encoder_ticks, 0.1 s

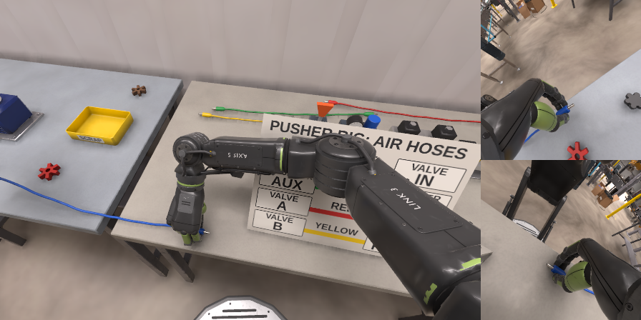R joints 67 -3 -94 69 -75 83 82, 323 102 15, 2 0 -100, -98 21 -2, 10, tips 15 35 124, 24 60 125, 7 60 125, -10 40 61, -21 39 55. L joints 94 55 -124 45 -87 93 -26, 444 625 105, 17 10 -98, 94 -31 13, 10, tips 15 -35 124, 23 -60 125, 7 -60 125, -10 -43 56, -22 -42 51. Torso joints 457. Base. Camera 98 2 598, 61 -2 -79, -2 -100 0
2813,2010,979,2835,1198,2992,2976,10,15,35,124,24,60,125,7,60,125,-10,40,61,-21,39,55,3120,2670,639,2561,1054,3104,1747,10,15,-35,124,23,-60,125,7,-60,125,-10,-43,56,-22,-42,51,457,0,0,2048

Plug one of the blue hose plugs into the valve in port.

2815,2008,977,2835,1196,2992,2979,0,17,56,116,22,49,121,6,49,121,-10,40,59,-21,39,54,3124,2674,639,2567,1052,3104,1749,0,17,-56,117,22,-51,122,5,-49,120,-10,-43,56,-21,-42,51,457,0,0,2048
